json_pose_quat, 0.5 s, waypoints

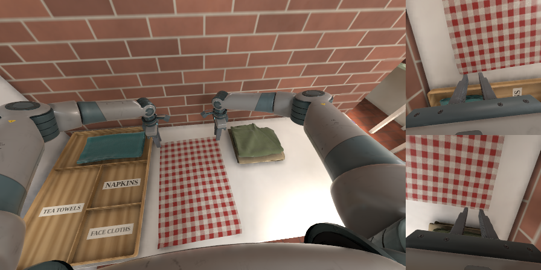R 669 -156 892, -1 0 -100, 100 4 -1, 33. L 656 186 893, -1 0 -100, -100 -4 1, 32. Base. Head -7 51. Camera 134 -9 1575, 63 -7 -78, -11 -99 0
{"right": {"position": [0.669, -0.156, 0.892], "rotation": [0.001, -0.692, -0.722, 0.004], "gripper": 0.033}, "left": {"position": [0.656, 0.186, 0.893], "rotation": [0.001, 0.720, -0.694, -0.003], "gripper": 0.032}, "base": [0.000, 0.000, 0.000], "head": [-0.114, 0.884]}

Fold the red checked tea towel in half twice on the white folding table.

{"right": {"position": [0.706, -0.156, 0.895], "rotation": [-0.003, -0.703, -0.711, -0.002]}, "left": {"position": [0.694, 0.185, 0.897], "rotation": [-0.002, 0.722, -0.692, 0.000]}, "base": [-0.001, 0.000, 0.000]}
